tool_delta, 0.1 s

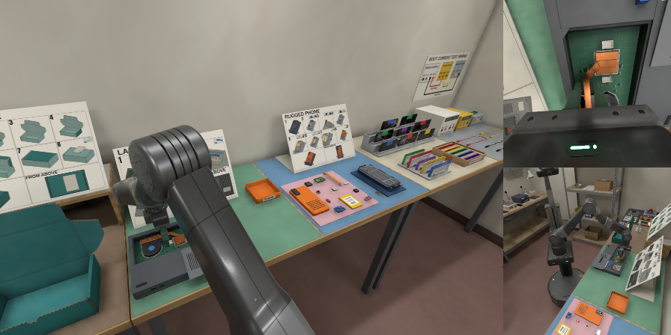R -299 630 588, 0 100 0, 45 0 -89, 22. Base. Camera 659, 0 52 85, 100 0 0

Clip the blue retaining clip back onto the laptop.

R500499483 B500500500
